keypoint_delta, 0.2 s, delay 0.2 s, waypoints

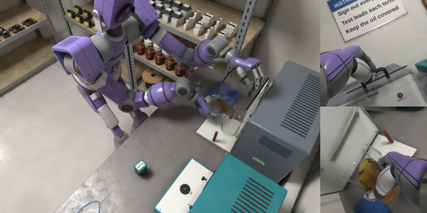R 291 924 716, 86 34 39, 12 60 -79, 70, tips 15 6 124, 21 90 125, 4 91 125, -13 93 122. L 358 652 593, 42 67 -62, -54 73 43, 0, tips 15 -41 123, 20 -52 123, 4 -47 122, -12 -50 120. Camera 1845, 0 79 61, 100 0 0

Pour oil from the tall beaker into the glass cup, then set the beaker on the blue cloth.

R505492494501509489490501520t503536495i500478499m500487499r501495500 L498498502499503502504496498t500486495i501508496m501505497r500500500
